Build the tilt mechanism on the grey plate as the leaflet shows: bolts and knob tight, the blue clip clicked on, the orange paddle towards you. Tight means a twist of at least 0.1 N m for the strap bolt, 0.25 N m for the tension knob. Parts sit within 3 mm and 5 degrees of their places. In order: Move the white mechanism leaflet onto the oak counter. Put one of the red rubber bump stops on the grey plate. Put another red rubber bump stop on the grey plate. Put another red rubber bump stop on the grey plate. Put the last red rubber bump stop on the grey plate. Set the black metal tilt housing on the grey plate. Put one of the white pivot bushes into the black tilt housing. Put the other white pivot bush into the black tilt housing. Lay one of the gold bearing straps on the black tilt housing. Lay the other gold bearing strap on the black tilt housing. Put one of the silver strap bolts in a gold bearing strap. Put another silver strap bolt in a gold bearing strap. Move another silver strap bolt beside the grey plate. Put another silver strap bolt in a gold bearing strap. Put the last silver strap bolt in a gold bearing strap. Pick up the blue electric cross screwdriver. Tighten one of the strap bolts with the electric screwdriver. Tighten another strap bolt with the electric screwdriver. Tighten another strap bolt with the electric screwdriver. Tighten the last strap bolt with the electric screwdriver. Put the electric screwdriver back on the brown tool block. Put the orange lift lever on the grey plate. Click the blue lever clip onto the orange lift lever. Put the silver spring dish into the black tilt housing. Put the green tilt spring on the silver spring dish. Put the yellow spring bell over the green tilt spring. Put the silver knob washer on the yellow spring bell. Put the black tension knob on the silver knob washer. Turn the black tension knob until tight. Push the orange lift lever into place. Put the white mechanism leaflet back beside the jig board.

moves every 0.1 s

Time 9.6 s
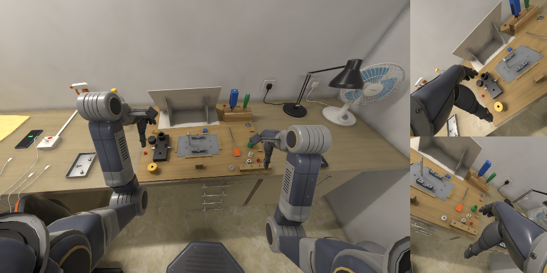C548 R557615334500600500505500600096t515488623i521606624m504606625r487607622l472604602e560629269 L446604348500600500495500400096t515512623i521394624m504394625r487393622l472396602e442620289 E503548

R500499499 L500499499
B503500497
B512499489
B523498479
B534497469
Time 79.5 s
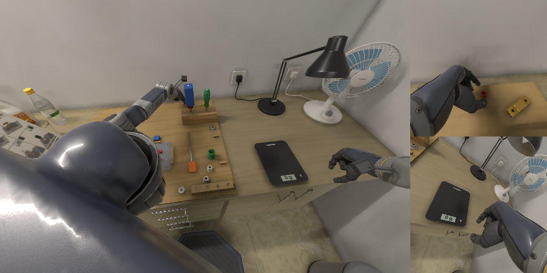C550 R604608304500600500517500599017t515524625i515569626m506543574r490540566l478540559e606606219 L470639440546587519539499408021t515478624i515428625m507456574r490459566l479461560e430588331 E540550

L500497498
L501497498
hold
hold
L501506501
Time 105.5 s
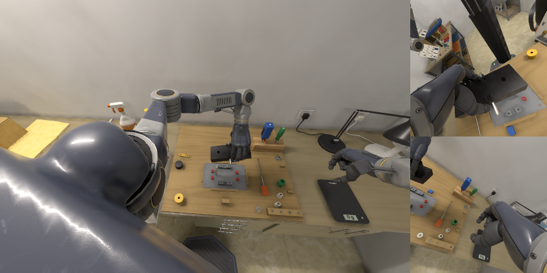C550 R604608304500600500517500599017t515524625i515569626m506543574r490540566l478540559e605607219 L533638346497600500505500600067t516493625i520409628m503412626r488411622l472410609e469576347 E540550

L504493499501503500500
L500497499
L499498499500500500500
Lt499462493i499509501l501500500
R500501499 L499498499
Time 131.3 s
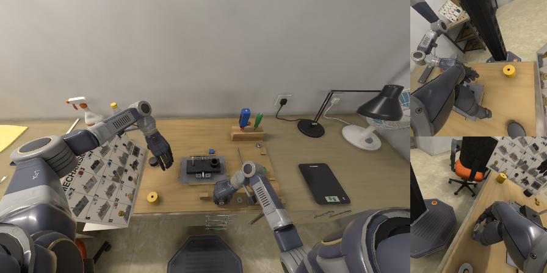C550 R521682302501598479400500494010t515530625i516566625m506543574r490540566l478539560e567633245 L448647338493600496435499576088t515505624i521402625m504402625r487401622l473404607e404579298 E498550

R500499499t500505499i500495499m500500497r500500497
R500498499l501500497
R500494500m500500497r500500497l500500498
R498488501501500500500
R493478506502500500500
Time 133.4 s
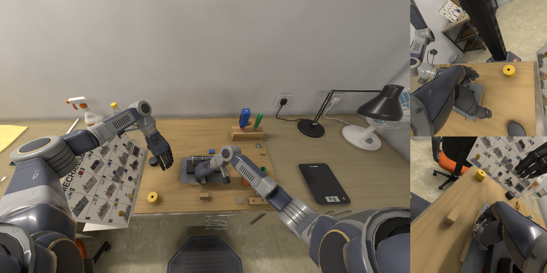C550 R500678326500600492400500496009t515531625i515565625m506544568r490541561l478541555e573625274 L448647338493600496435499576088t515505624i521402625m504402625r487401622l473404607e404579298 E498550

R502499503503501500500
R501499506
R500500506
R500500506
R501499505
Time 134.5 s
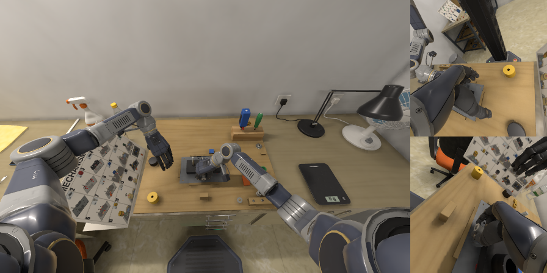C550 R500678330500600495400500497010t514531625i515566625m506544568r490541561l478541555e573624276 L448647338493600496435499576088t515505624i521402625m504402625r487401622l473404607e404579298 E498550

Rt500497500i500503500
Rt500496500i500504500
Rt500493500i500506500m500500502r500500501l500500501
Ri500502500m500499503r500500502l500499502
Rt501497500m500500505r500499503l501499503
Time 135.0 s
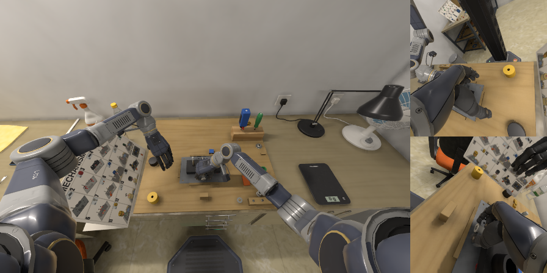C550 R500678330500600495400500497019t514523625i515572626m506543570r490541562l478540556e573624276 L448647338493600496435499576088t515505624i521402625m504402625r487401622l473404607e404579298 E498550

Rm500500502r500499503l501499503
Rm500500502r500500502
R500500497m500500502r500500502e503499502
R500499493
R504499492
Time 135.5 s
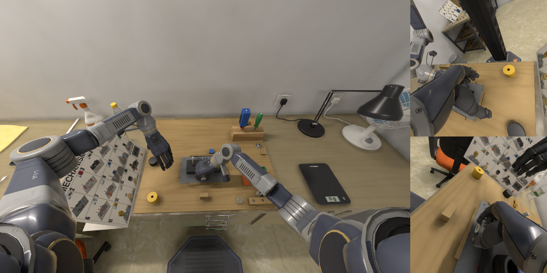C550 R500678329500600495400500497020t515523625i515571626m506543574r490540566l479539559e574624276 L448647338493600496435499576088t515505624i521402625m504402625r487401622l473404607e404579298 E498550

R509500494
R509499498
R506499502
R503499505
R502500506
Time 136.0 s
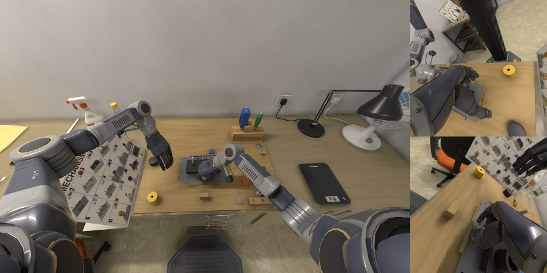C550 R503678329500600495400500497020t515523625i515571626m506543574r490540566l479539559e575625275 L448647338493600496435499576088t515505624i521402625m504402625r487401622l473404607e404579298 E498550

R501500504
hold
hold
hold
Li499499500m500506499r500501500
Lt500503500i498496500m500528492r500519498l499503501
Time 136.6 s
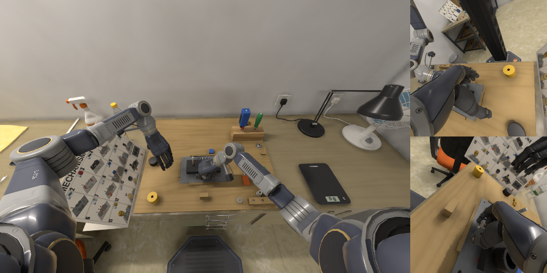C550 R503678330500600495400500497019t515523625i515571626m506543574r490540566l479539559e575624276 L448647338493600496435499576087t515505624i520401625m504406625r487403622l473404607e404579298 E498550

Lt500505500i496494499m501548472r501548482l503533501
Ri499500500 Lt500506499i495495498m502544456r502554457l506555480
Li497497499m502524461r503535452l506548456
Lm501507481l502521454
Lm500502493r501501488l501502475
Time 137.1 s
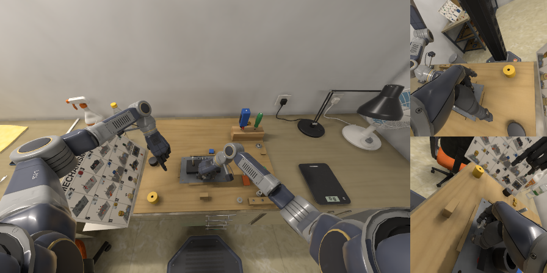C550 R503678330500600495400500497019t515523625i515571626m506543574r490540566l479539559e575624276 L448647338493600496435499576071t515512623i515395624m506456578r490460571l479462565e404579298 E498550

Ri499500499 Lm500500496l500499494
R500498499 Lr500500495l500499497
R501495497 Lm500500498r500500498l500500498
R503489497500502500500 Lr500500498
R507481499500506501500 Lr500500499l500500499
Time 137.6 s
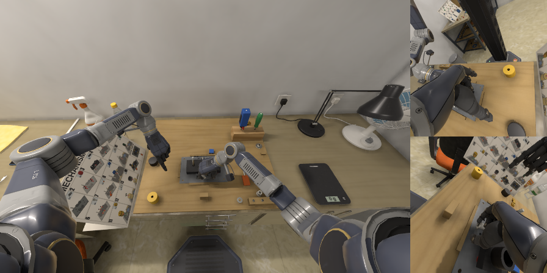C550 R504674330500600495400500500020t515523625i514571625m506543574r490540566l479539559e575625274 L448647338493600496435499576071t515512623i515394624m506456574r490460568l479462561e404579298 E498550

R514474503500510500500i501500501
R523472509500514500500
R530474516501517500500
R533476519501518500500
R535478520501518500500e511497497
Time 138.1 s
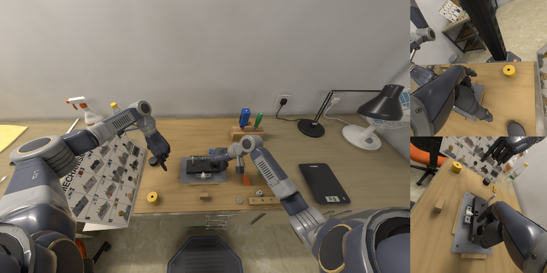C550 R518661337498600496404499528020t515523625i515571626m506543574r490540566l479539559e579626269 L448647338493600496435499576071t515512623i515394624m506456574r490460567l478461560e404579298 E498550

R535479521501519499500e511495499
R535479520500519499500
R535479520500518500500
R535478520501518500500
R534478520501518499500
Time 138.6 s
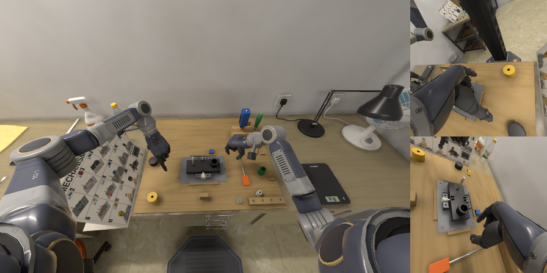C550 R537649349498600498420499560020t515523625i515571626m506543574r490540566l479539559e584624268 L448647338493600496435499576071t515512623i515394624m506456574r490460567l478461560e404579298 E498550

R533480519501518499500
R526484515501514499500
R517489510501509499500
R509494505500505499500
hold
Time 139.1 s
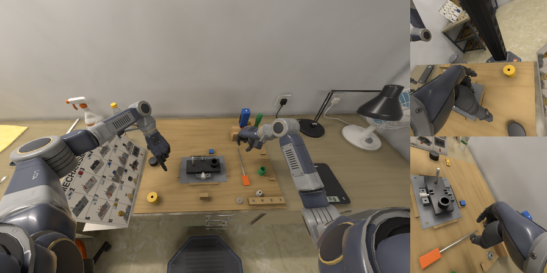C550 R547643356499600499433500574020t515523625i515571626m506543574r490540566l479539559e587621270 L448647338493600496435499576071t515512623i515394624m506456574r490460567l478461560e403579298 E498550

hold
hold
hold
hold
R499500499
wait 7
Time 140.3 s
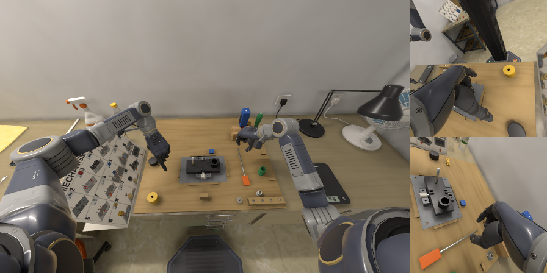C550 R547644356499600499433500574020t515523625i515571626m506543574r490540566l479539559e587621270 L448647338493600496435499576071t515512623i515394624m506456574r490460567l478461560e404579298 E498550

B500499497
B501497487
B501494471
B502490455
B502487444
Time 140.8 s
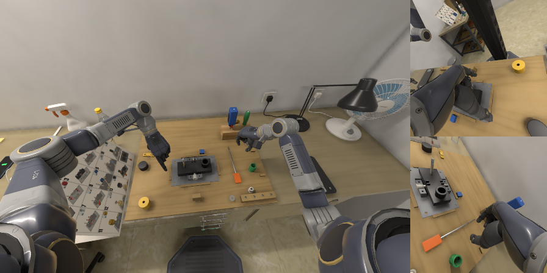C550 R547643356499600499433501574020t515523625i515571626m506543574r490540566l479539559e586621272 L449647338493600496435499576071t515512623i515394624m506456574r490460567l478461560e402579296 E498550

B503485436
B503484432
B502485432
B502486437
B502488445
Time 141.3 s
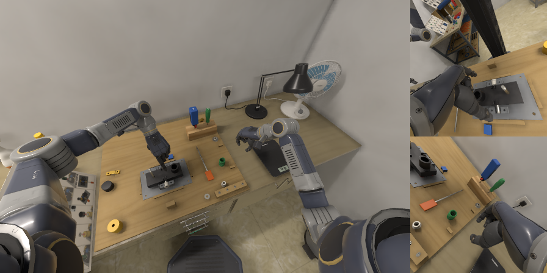C550 R547644355499600499433500574020t515523625i515571626m506543574r490540566l479539559e584622272 L448647338493600496435499576071t515512623i515394624m506456574r490460567l478461560e401579295 E498550

B502490458
B501494473
B500498489
hold
hold
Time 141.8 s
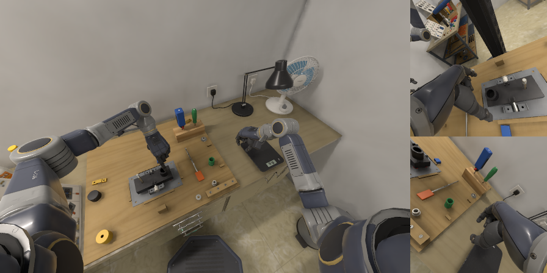C550 R547643356499600499433500574020t515523625i515571626m506543574r490540566l479539559e587622270 L448647338493600496435499576071t515512623i515394624m506456574r490460567l478461560e403579298 E498550

hold
hold
hold
hold
hold
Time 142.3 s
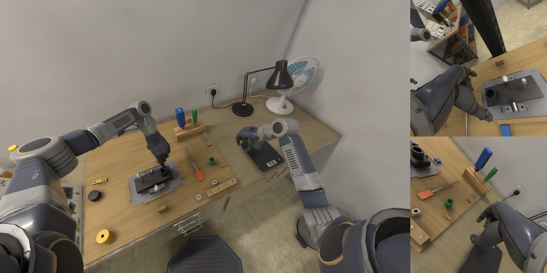C550 R547644356499600499433500574020t515523625i515571626m506543574r490540566l479539559e586621270 L448647338493600496435499576071t515512623i515394624m506456574r490460567l478461560e403579298 E498550

hold
hold
hold
hold
hold
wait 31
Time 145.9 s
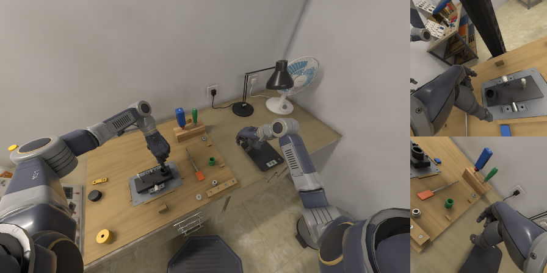C550 R547643356499600499433500574020t515523625i515571626m506543574r490540566l479539559e587621270 L448647338493600496435499576071t515512623i515394624m506456574r490460567l478461560e404579298 E498550

L504501498499497501500t500496501i499505502
L509503498498493502500t500485502i499515502
L516506498496489503500t500484501i500511501
L520508497495486504500t500487500i500511500
L523509497494484504500t500491499i500509499
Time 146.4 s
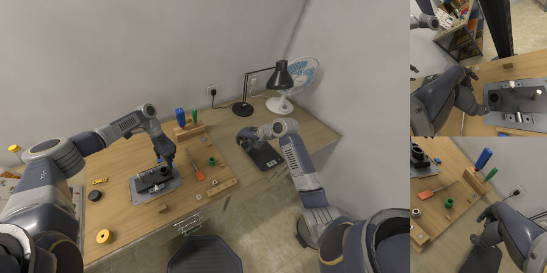C550 R547644356499600499433500574020t515523625i515571626m506543574r490540566l479539559e587621270 L455650337489599488423500563046t515495624i515410625m506456574r490460567l478461560e406581299 E498550

L523509497494483504500t500487500i500512500
L522509497494483504500t500486500i500512500e509506503
L522509496494483504500t500498500i500504500e508505503
L522509496494483503500t501497500i501505500m500500499r500499498l500500499
L522509497494483502500t501500500i500504500m500500501r500500499l501500500
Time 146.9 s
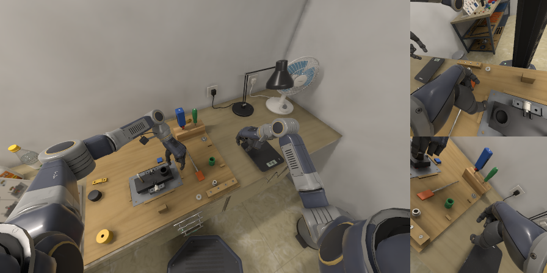C550 R547643356499600499433500574020t515523625i515571626m506543574r490540566l479539559e587621270 L468655335489595472406500535029t515484624i515423625m506456574r490460566l478461559e411586300 E498550

L522509498493483502500t500497500i500505500m500500501
L522510497493483501500t500496500r500500501
L521510497493483501500i500504500m500500499r499500500
L520509497493483501500i500501500m500500499e506508499
L521509496493484500500t500497500i500504500e505508498
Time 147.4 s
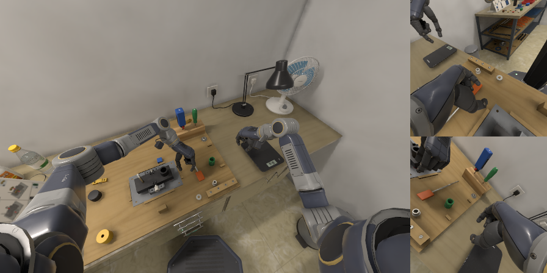C550 R547643356499600499433500574020t515523625i515571626m506543574r490540566l479539559e587621270 L480660334498590456400500504023t516480624i515427625m506457574r490460566l479461560e415591300 E498550

L521510496493484499500t499500500i500499500m500500501e505511496
L520510496493483499500i500499500e504512495
L520509497493483499500i500499500
L520509496493483499500
L520509496494483498500
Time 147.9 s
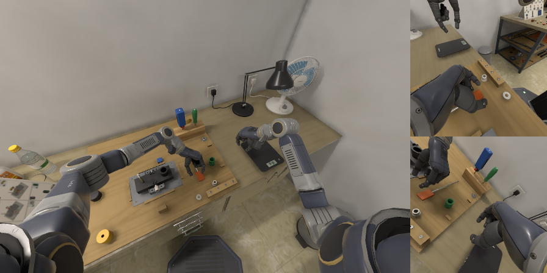C550 R547644356499600499433500574020t515523625i515571626m506543574r490540566l479539559e586622270 L492666332515583446404500473023t515480624i515427626m506457575r490460566l479461560e416598297 E498550

L520510496494483497500
L520510496494483497500
L520510496494483496500
L520510495494483496500e501513489
L519510494494484496500
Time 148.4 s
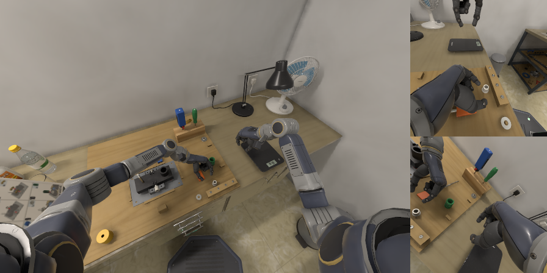C550 R547644356499600499433500574020t515523625i515571626m506543574r490540566l479539559e586622270 L504671330538574445417500444023t515480624i515427626m506457575r490460566l479461560e417606290 E498550

L517511495495487497500
L513511495497491498500
L507509495499495499500
L503505496
hold
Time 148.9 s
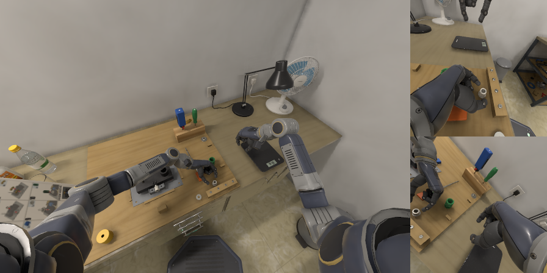C550 R547644356499600499433500574020t515523625i515571626m506543574r490540566l479539559e586622270 L509676329546571447425500434023t515480624i515427626m506457575r490460566l479461560e418611286 E498550

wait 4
L499499500
hold
hold
hold
L505506498
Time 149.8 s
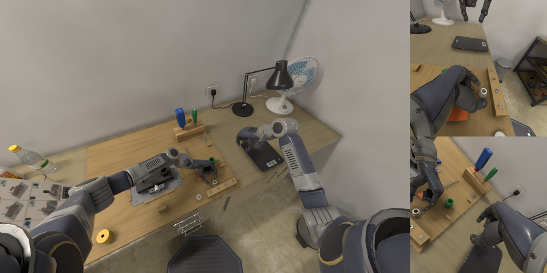C550 R547644356499600499433500574020t515523625i515571626m506543574r490540566l479539559e586622270 L509676329546571447424500435023t515480624i515427626m506457575r490460566l479461560e418611286 E498550

L509513496
L509515495
L506512495
L503507496
hold
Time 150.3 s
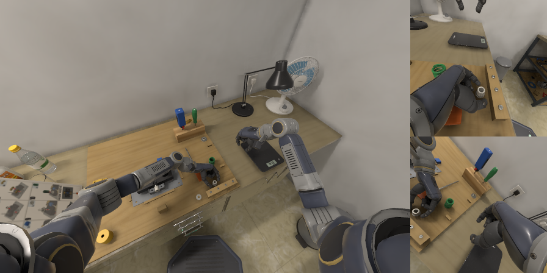C550 R547644356499600499433500574020t515523625i515571626m506543574r490540566l479539559e586622270 L513682327546571447424500435023t515480624i515427626m506457575r490460566l479461560e423614286 E498550

hold
hold
Lt500495500i499505500
hold
Lt500495500i500506500
Lt500495500i500506500
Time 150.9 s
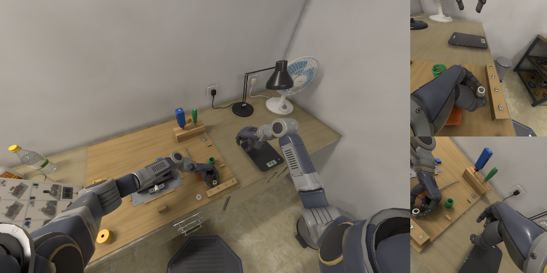C550 R547644356499600499433500574020t515523625i515571626m506543574r490540566l479539559e586622270 L513682327546571447424500435015t515475624i515432626m506457575r490460566l479461560e423614286 E498550

Lt500496500i500506500
Lt500496500i500506500
Lt500495500i501506500
Li501506500
Lt500499499i500503499
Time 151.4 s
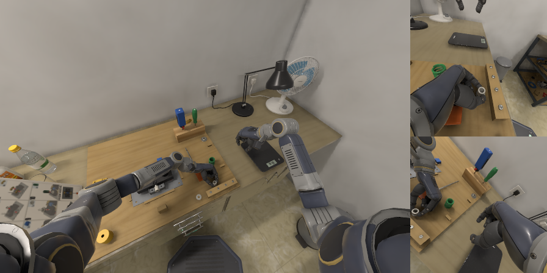C550 R547644356499600499433500574020t515523625i515571626m506543574r490540566l479539559e586622270 L513682327546571447424500435007t515470625i516439626m506457575r490460566l479461560e423614286 E498550

Lt501495498i501507497m500500498r500500499l500500499
Lt501491497i501509496m500500497r501500497l500500497
Li501508498l501500497
L499499499i501507498m500500497r500500497
Lm500500497r500500497l501499497
